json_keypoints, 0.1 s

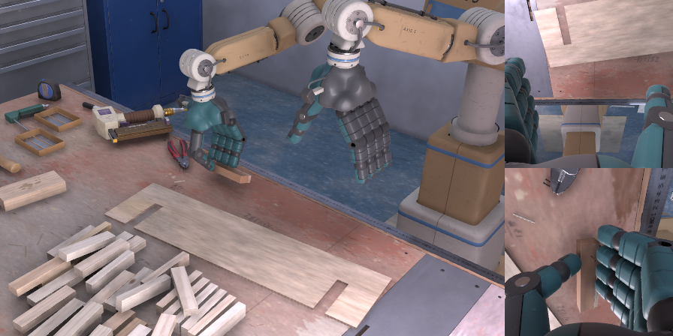R 513 -489 58, -10 14 -99, -99 8 11, 20, tips 0 -24 178, 43 22 183, 14 22 183, -14 22 183, -43 22 183. L 626 -60 295, 0 0 -100, 0 -100 0, 156, tips 0 97 180, 43 -93 183, 14 -93 183, -14 -93 183, -43 -93 183. Camera 1590 529 886, -67 -55 -50, -65 76 3
{"right": {"points": [524.7, -505.6, 176.6, 532.5, -490.4, 56.1, 493.2, -487.3, 60.5], "thumb": [0.0, -23.9, 178.1], "index": [42.7, 21.6, 183.1], "middle": [14.2, 21.6, 183.0], "ring": [-14.2, 21.6, 183.1], "little": [-42.7, 21.6, 183.0]}, "left": {"points": [626.7, -60.7, 414.9, 626.5, -148.6, 294.7, 626.2, 27.8, 295.2], "thumb": [0.0, 96.6, 180.2], "index": [42.7, -93.4, 183.4], "middle": [14.2, -93.4, 183.4], "ring": [-14.2, -93.4, 183.4], "little": [-42.7, -93.4, 183.4]}}

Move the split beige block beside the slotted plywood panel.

{"right": {"points": [525.5, -504.6, 176.6, 525.5, -488.7, 57.0, 501.4, -486.9, 59.8], "thumb": [0.0, -19.7, 176.8], "index": [42.7, 18.4, 182.0], "middle": [14.2, 17.4, 182.0], "ring": [-14.2, 17.5, 181.5], "little": [-42.7, 18.4, 182.0]}, "left": {"points": [626.9, -60.8, 414.9, 626.6, -148.6, 294.6, 626.5, 27.8, 295.2], "thumb": [0.0, 94.6, 180.2], "index": [42.7, -91.4, 183.4], "middle": [14.2, -91.4, 183.4], "ring": [-14.2, -91.4, 183.4], "little": [-42.7, -91.4, 183.4]}}
